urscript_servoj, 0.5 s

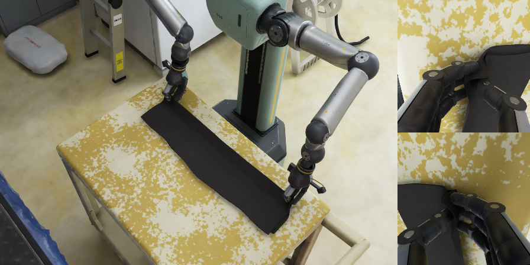R joints 117 6 -118 120 -60 -2 20, 443 -4 880, 25 0 -97, -97 -1 -25, 4, tips 0 -21 144, 23 -8 143, 0 0 146, -23 -6 143. L joints 13 103 -30 93 -58 11 -86, 432 645 879, 25 1 -97, 97 1 25, 2, tips 0 17 144, 23 10 142, 0 -3 147, -23 2 145. Torso joints 669. Camera 1192 1029 2355, -38 -45 -81, -75 67 -1
servoj([2.0492, 0.1086, -2.0614, 2.0941, -1.0546, -0.0268, 0.3429]) # right
rq_move(248) # right
set_thumb([0.000, -0.021, 0.144]) # right
set_index([0.023, -0.008, 0.143]) # right
set_middle([0.000, 0.000, 0.146]) # right
set_ring([-0.023, -0.006, 0.143]) # right
servoj([0.2254, 1.8047, -0.5181, 1.6268, -1.0081, 0.1944, -1.5005]) # left
rq_move(250) # left
set_thumb([0.000, 0.017, 0.144]) # left
set_index([0.023, 0.010, 0.142]) # left
set_middle([0.000, -0.003, 0.147]) # left
set_ring([-0.023, 0.002, 0.145]) # left
set_torso([0.669])

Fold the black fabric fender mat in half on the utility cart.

servoj([2.1512, 0.1212, -2.0386, 2.0898, -1.0844, -0.0404, 0.3315]) # right
rq_move(255) # right
set_thumb([0.000, -0.001, 0.135]) # right
set_index([0.023, -0.012, 0.140]) # right
set_middle([0.000, -0.012, 0.140]) # right
set_ring([-0.023, -0.012, 0.140]) # right
servoj([0.2893, 1.8286, -0.4864, 1.6269, -0.9707, 0.2148, -1.4848]) # left
rq_move(255) # left
set_thumb([0.000, -0.004, 0.135]) # left
set_index([0.023, 0.011, 0.141]) # left
set_middle([0.000, 0.011, 0.141]) # left
set_ring([-0.023, 0.009, 0.141]) # left
